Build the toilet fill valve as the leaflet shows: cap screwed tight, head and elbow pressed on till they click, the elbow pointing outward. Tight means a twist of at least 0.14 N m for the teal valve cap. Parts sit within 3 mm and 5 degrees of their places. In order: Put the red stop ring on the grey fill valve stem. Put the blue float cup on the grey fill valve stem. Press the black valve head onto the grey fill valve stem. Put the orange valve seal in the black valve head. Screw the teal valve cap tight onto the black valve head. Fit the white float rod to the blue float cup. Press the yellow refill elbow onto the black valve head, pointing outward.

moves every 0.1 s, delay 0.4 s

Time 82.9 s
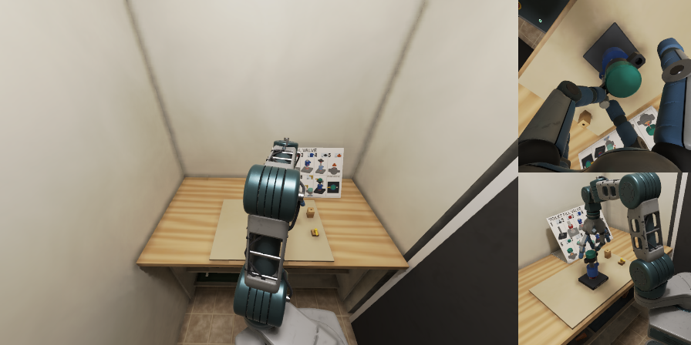C537 R523638379500600503499497600007t500488656i598500655m500515656r403500656e507556309

R500506500
R500505500
R500505500
R500504500
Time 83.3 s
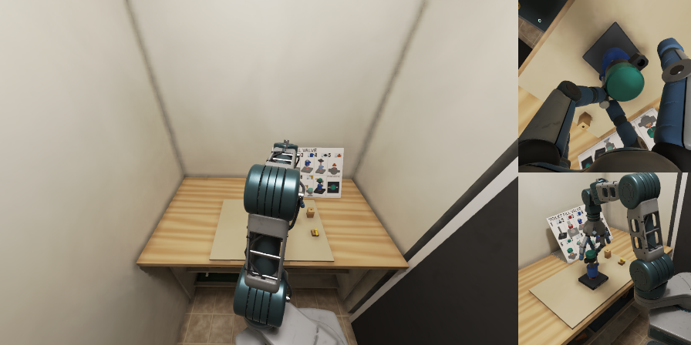C537 R523641379500600502499498600007t500488656i598500655m500515656r403500656e507556310

hold
Ri500500501m500484490
hold
hold
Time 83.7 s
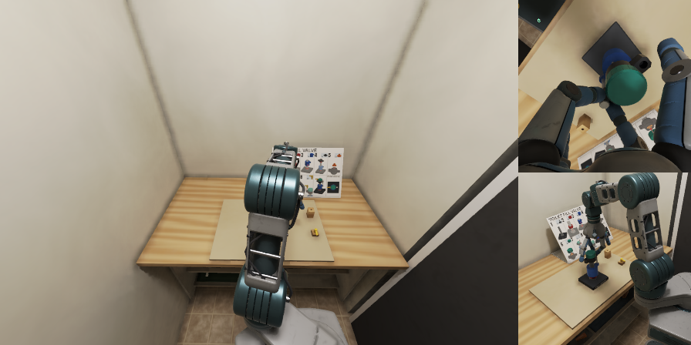C537 R523643379500600502499498600003t500490655i598500655m500513655r403500656e507556310

hold
hold
hold
hold
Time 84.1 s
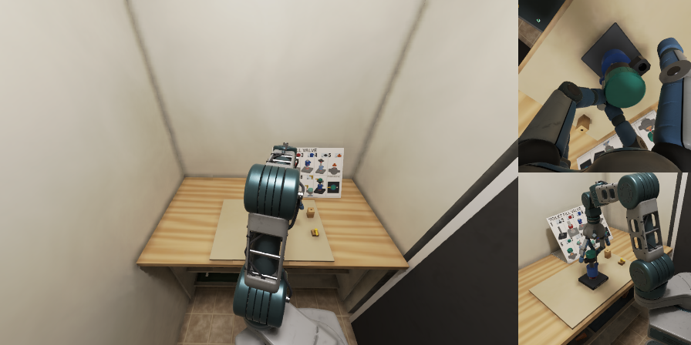C537 R523644379500600503499497600000t500491655i598500656m500511654r403500656e507556310

R501500500500500500500
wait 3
Rt500509496m500486493
Rt500503499m500495498
Rt500499500m500501500
Rt500497499m500503499
Rt500495499m500505499
Rt500487501i513500493m500511501r487500493
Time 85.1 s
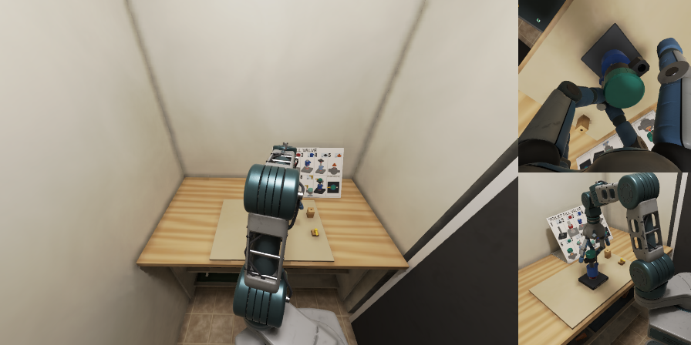C537 R522643379500600503499497600004t500490656i598500656m500513655r403500656e507556310

Rt500485501i515500491m500513502r483500490
Rt500491501i515500491m500507502r479500486
R499500500t500498501i515500489
Rt500501501m500499501r489500491
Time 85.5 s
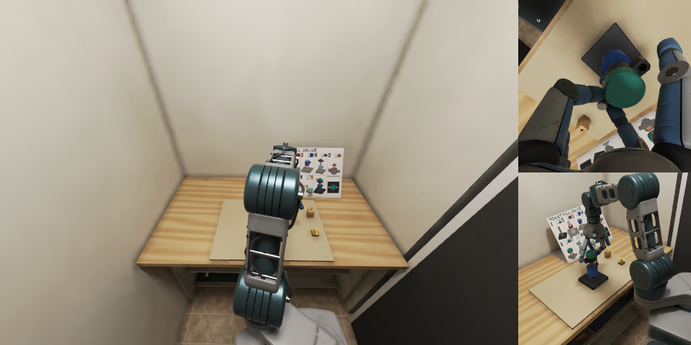C537 R523644379500600503499497600011t500486655i598500656m500516655r403500656e507556310

hold
Ri506500495r495500496
hold
R500497500
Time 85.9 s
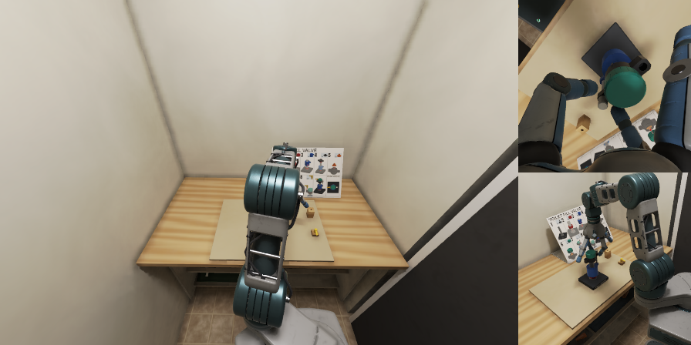C537 R522644379500600503499497600033t500474657i616500645m500526657r382500643e507556310

R502485500
R507475498501499500500t500494500m500506500
R522483490504489499500t500488500m500512500
R537498482508477497500
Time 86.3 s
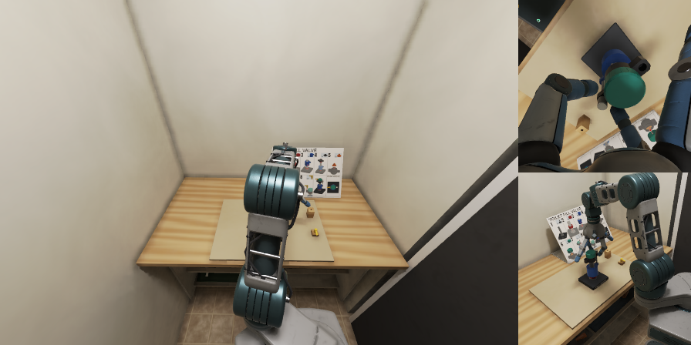C537 R522644379500600502499498600032t500475657i623500639m500525658r376500638e507556310

R542510480513467495500
R539516480515461493500t500498500
R536519481515459490500
R536521482516459487500
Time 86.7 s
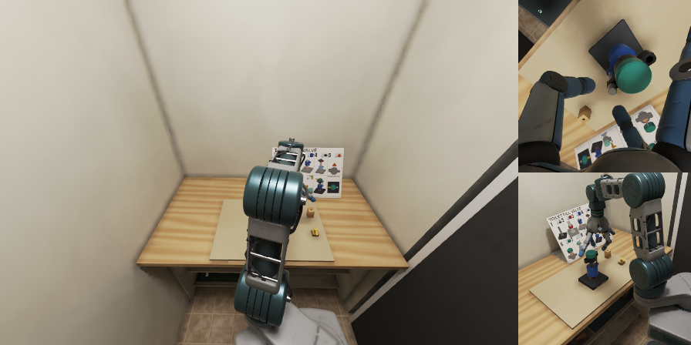C537 R527637377500600505492495600041t500469658i624500638m500530658r376500638e507555306

R536523483516459484500
R536524485516461481500
R535527488515464480500e527503510
R533529490513468480500
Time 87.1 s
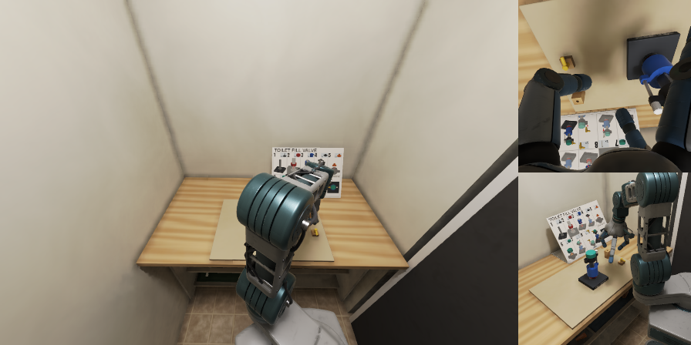C537 R546644368501595530434478572055t500463658i624500638m500537658r376500638e507553296

R528526491509478486500
R522521495505489492500
R512513498
R503504498
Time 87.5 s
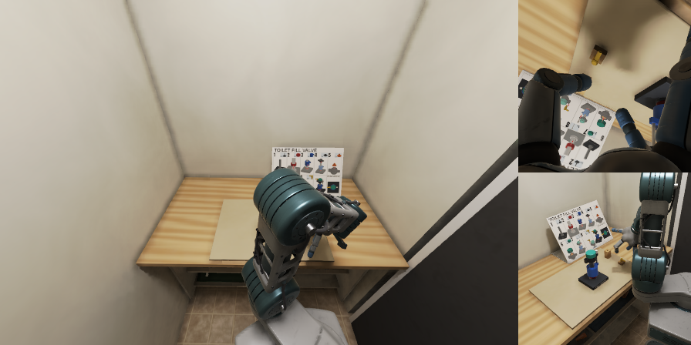C537 R561655363502585552402490520055t500463658i624500638m500537658r376500638e513553298

hold
R500500500
hold
hold
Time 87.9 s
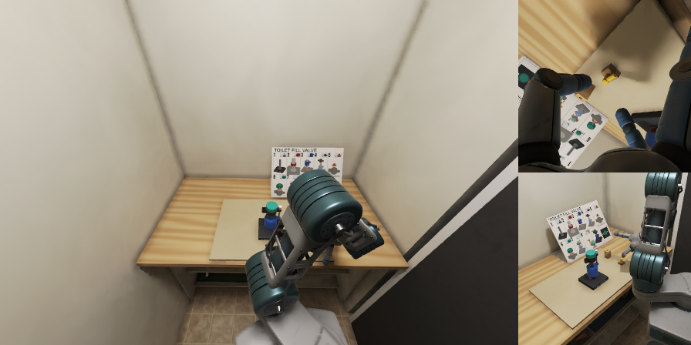C537 R568662361502581559400500504055t500463658i624500638m500537658r376500638e527556301

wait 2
R499500501
hold
R500500500
hold
R500501504498500500500t500505500m500495500
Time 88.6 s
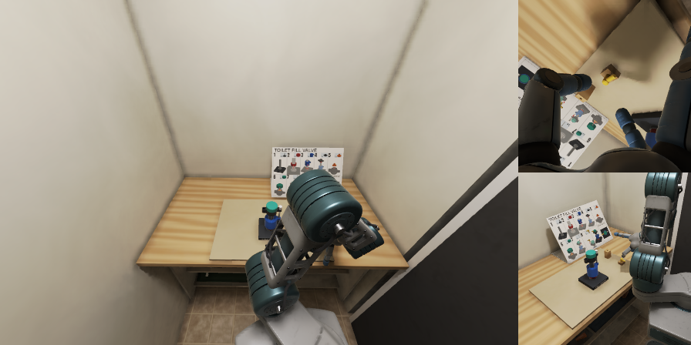C537 R568662361503581558400500505055t500463658i624500638m500537658r376500638e527556301

R500502511494499500500
R500504518489499500500t500505500m500495500
R501507523485499500500t500505500m500495500
R500511523482499500500t500505500m500495500
R500516518481499500500t500506498i499500501m500490497r501500501
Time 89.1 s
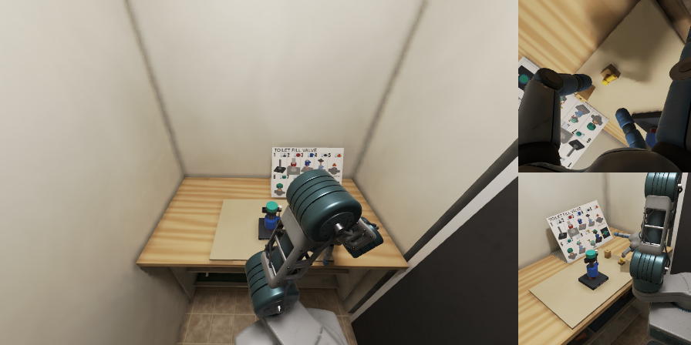C537 R568662362503581558400500505055t500463658i624500638m500537658r376500638e527556302

R499520511483499500500t500502500i500500499m500497500r501500500
R499521506488499500500t500507497i499500501m500490496r502500501
R500519502493500500500t500498501i501500499m500502501r500500499
R501515500t500498501r499500499
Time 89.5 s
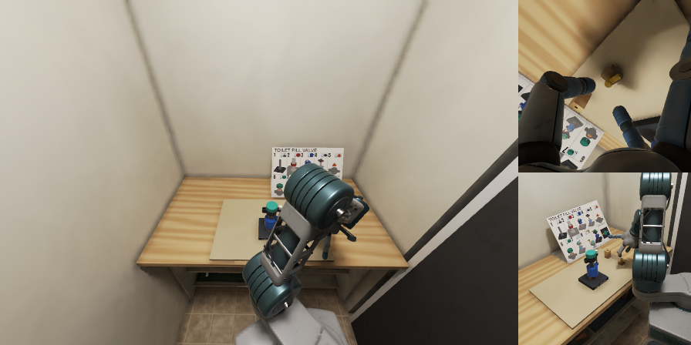C537 R568665370501592539400500503040t500471658i624500638m500530658r376500638e528557310

R500509500
hold
R499501500
hold
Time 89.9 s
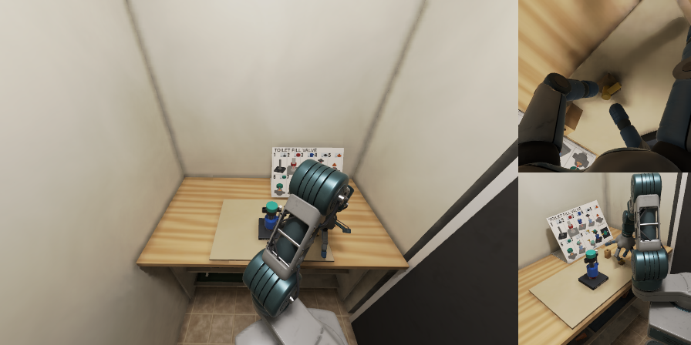C537 R568674373500598521400500502027t500476656i624500639m500522655r377500639e532562320

hold
Rt500505500m500496500
hold
Rt500505500m500496500
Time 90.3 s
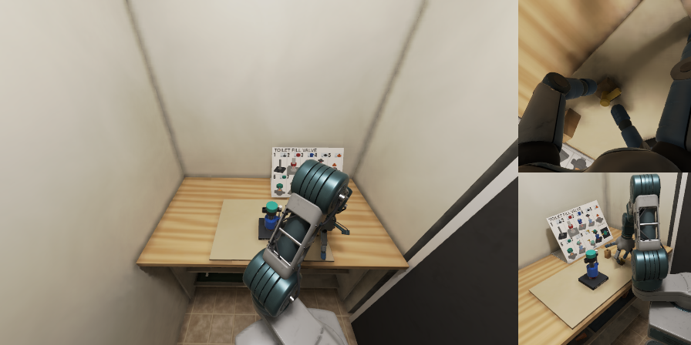C537 R568677373501598521400500502035t500472658i624500638m500527657r375500638e533563321

Rt500505500m500496500
Rt500505500m500496500
Rt500505500m500496500
Rt500505500m500496500
Rt500505500m500496500
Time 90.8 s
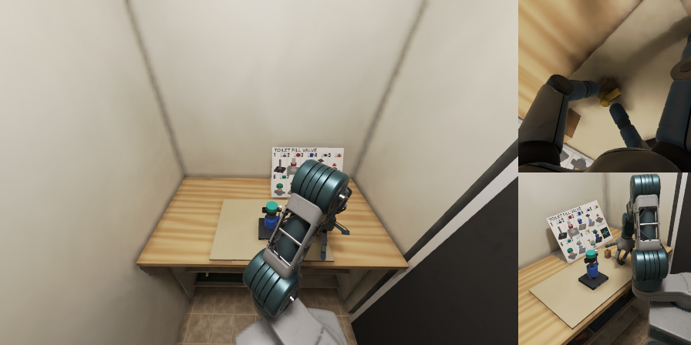C537 R568677373501598521400500502027t500477658i624500638m500523657r375500638e533563321

Rt500505500m500496500
Rt500505500m500496500
Rt500501500m500499500
Rt500508495i498500502m500488494r503500503
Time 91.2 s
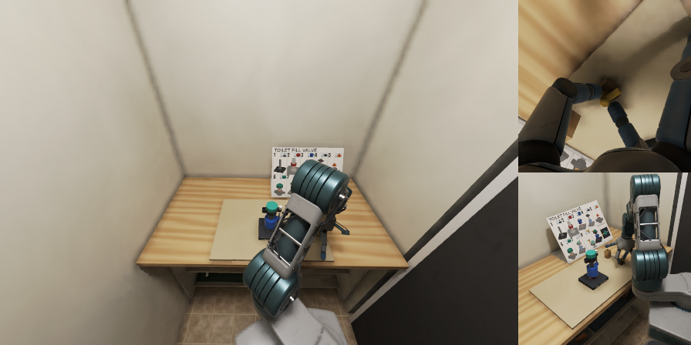C537 R568677373501598521400500502017t500483658i624500638m500519657r375500638e533563321

Rt500516490i495500504m500477486r507500506
Rt500521486i493500506m500469478
R500496500t500519488i493500506r507500506
R500489500t500519488i493500505r507500505
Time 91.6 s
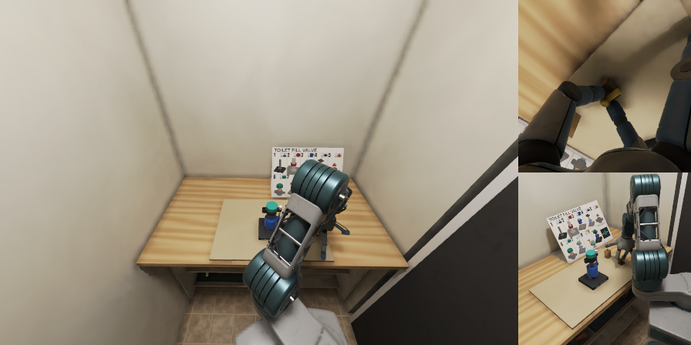C537 R568677373501598521400500502011t500487658i624500638m500517658r375500638e533563321

R498479500500501500500i493500505r507500505
R494470500500502500500i493500505r507500505
R484464501499509501500i493500505r507500505
R472462503498520502500i493500505r507500505
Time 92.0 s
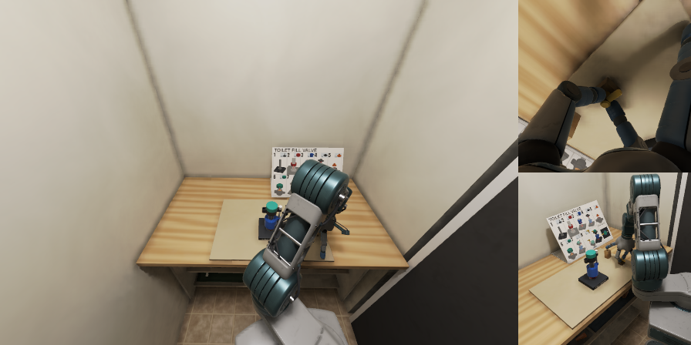C537 R568676373501598521400500502007t500489656i618500643m500515657r382500643e533562321

R465462504498529503500i493500504r507500504
R462462505498535503500i494500503r504500502
R462462505497538502500
R461462505498539501500i495500502m500470479r503500501
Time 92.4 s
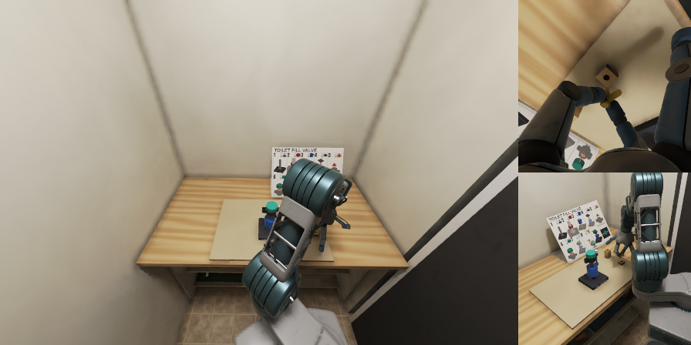C537 R566666373501598521400500505007t500489656i611500648m500515657r389500649e526558315

R460463505499539501500i495500503r504500502
R460464504500539501500
R458469505500539500500r505500502
R453476506501539499500
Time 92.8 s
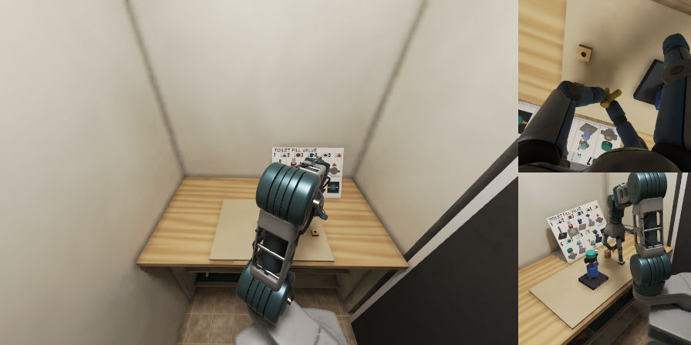C537 R549648375507599515416498554007t500489656i603500653m500515657r396500653e512555307

R451485506501535499500
R454493505501526499500
R462498504501517499500t500518489i501500499m500469479e482507509
R470499503500509499500
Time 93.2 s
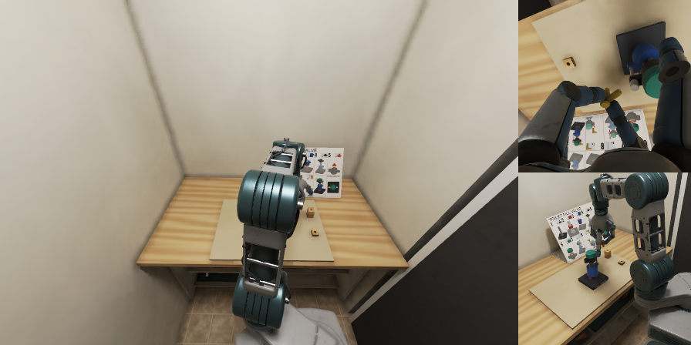C537 R532632376514599509459497591007t500489656i598500656m500515657r400500655e504554303

R478502502500504500500
R484507502i499500500
R490511502
R494514501
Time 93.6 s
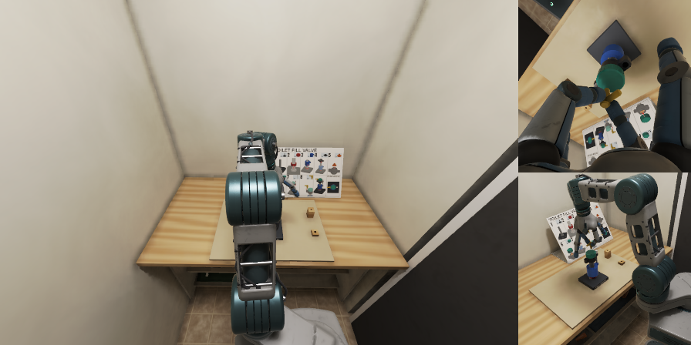C537 R513628378518598505499495600007t500489656i598500656m500515657r403500656e497556306

R498514500
R500511500
R501507500
hold
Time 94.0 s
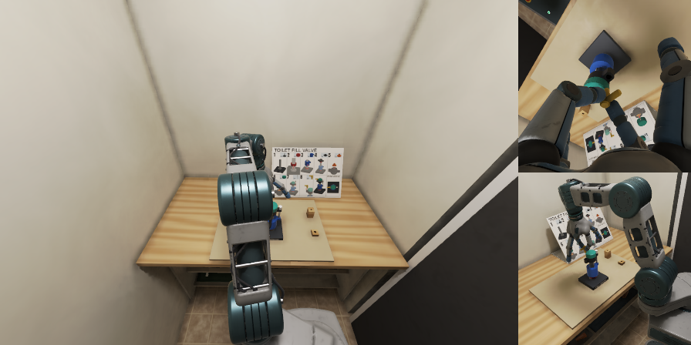C537 R506631379519598504503496600007t500489656i598500656m500515657r403500656e493558308

hold
hold
hold
R500500500500499500500
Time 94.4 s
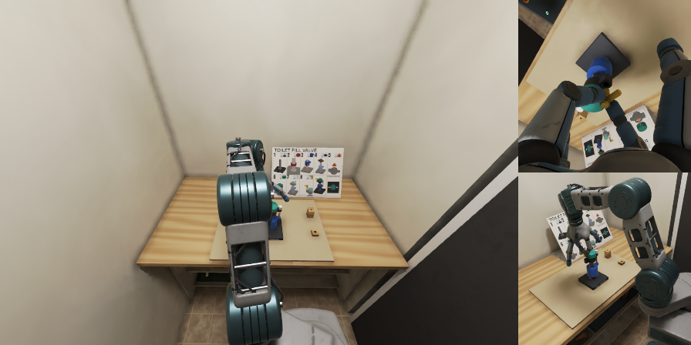C537 R505636379519598504502496600007t500489656i597500656m500515657r403500656e493558308

R501502499501497500500
R501504498501495501500
R501505498501495501500
R500505499
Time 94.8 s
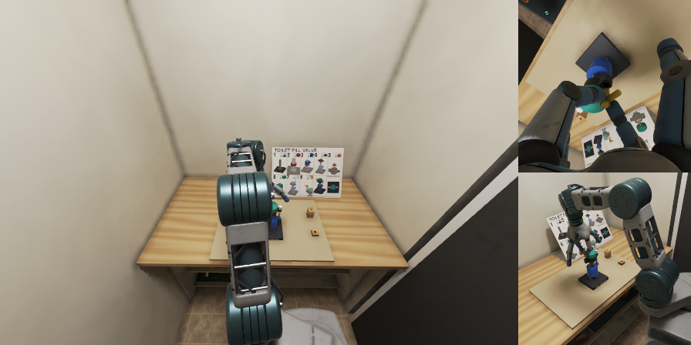C537 R505636379519598504502495600007t500489656i597500656m500515657r403500656e493558307

R500505500t500514492i499500501m500474483
R500506500t500508496i498500501m500482490r501500501
R500506500t500507497m500485492
R500506500i499500500
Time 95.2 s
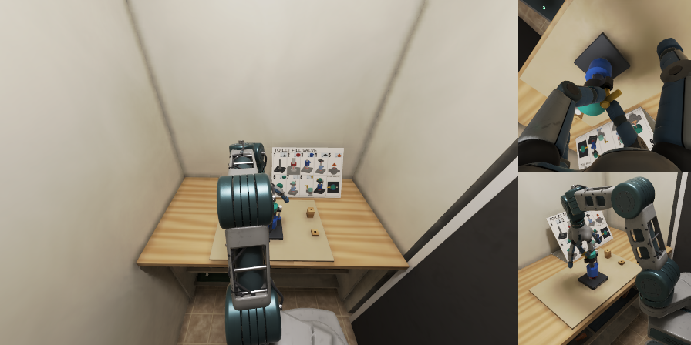C537 R506637379517598506496494600007t500489656i597500656m500515657r403500656e494558306

R500506500i501500500r499500500
R501506500
R501505500
R500504500
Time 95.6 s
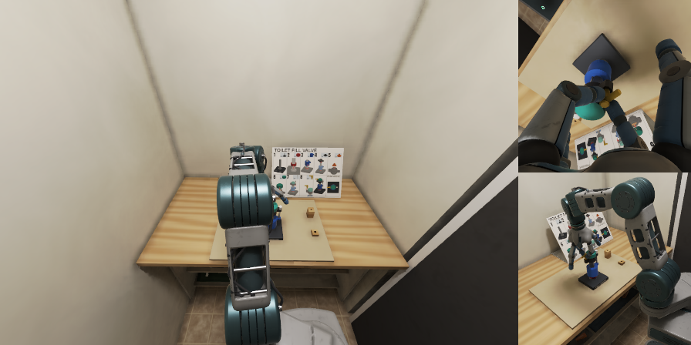C537 R506640378517598506496494600008t500487657i596500657m500515657r404500657e494558306

R500505500t500510495i500500499m500482490r499500499
R501506500t500512493m500479487
R501506500t500514492m500476485
R500500501t500516491m500473483
